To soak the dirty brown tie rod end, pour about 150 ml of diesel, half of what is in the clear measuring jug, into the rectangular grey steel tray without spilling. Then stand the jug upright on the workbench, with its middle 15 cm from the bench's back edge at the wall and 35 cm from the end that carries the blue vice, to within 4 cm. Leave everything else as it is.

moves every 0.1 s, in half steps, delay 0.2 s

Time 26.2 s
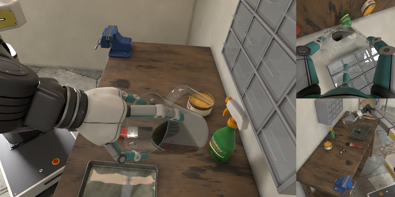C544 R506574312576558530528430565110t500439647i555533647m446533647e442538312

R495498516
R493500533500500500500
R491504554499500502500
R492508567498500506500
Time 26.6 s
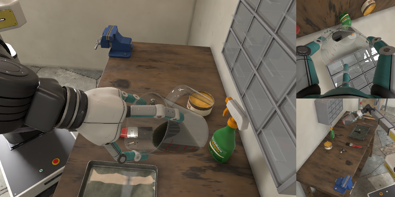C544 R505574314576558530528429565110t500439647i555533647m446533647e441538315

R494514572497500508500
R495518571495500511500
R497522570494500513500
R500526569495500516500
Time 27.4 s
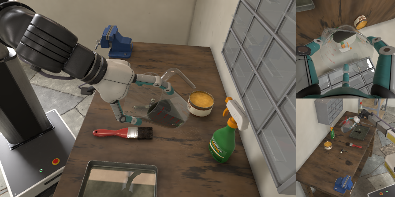C544 R504583343564573525540441570110t500439647i555533647m446533647e445538345

R506522561495498518500
R506522561492500519500
R507520559492500519500
R510518559494500517500
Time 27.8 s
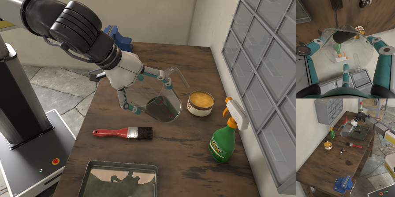C544 R504589356553582522548450573110t500439647i555533647m446533647e451538358

R511518557494500517500
R511516557494500517500
R512514555494500517500
R513514554494500517500
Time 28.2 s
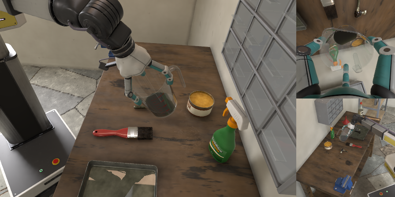C544 R506593369541590517554461575110t500439647i555533647m446533647e459538371

R516512553494500517500
R517510551495500516500
R519510551495500516500
R518508552494498517500
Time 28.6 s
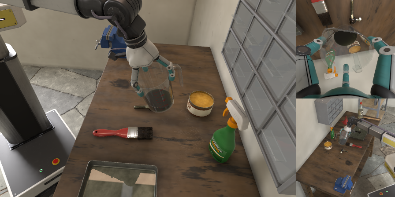C544 R509596380529595512558473576110t500439647i555533647m446533647e469538383

R519508551494498517500
R521506549495500516500
R521504549495500516500t501522500i460483495
R522504550495500516500
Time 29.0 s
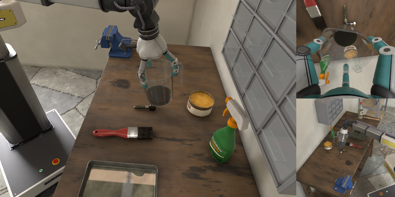C544 R513598391517598507561484578110t500439647i555533647m446533647e480538395

R526502552496500514500
R529502555498500511500t501522499m539484494
R532500557497500508500
R534500558497500505500
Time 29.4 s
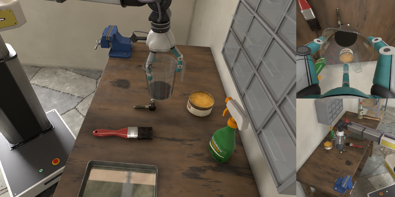C544 R518599402506600503562494578110t500439647i555534647m446533647e491538406

R537498560498500503500
R540498559
R542500561
R543500562
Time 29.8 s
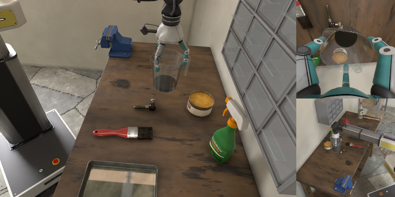C544 R525599415502600501562498578110t500439647i555534647m446533647e500537418

R546500558
R545498556
R546500554
R548500555
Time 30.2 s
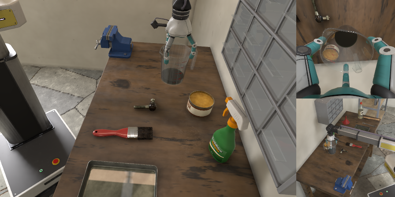C544 R535599427502600501562498578110t500439647i555534647m446533647e510538429

R552500553
R553500551
R553500551
R554500549
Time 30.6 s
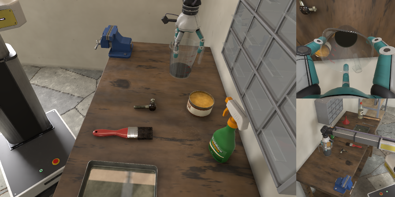C544 R546599439502600501562498578110t500439647i555534647m446533647e521538439

R552500545t501522500i460481495
R549500539
R537500531
R526500522
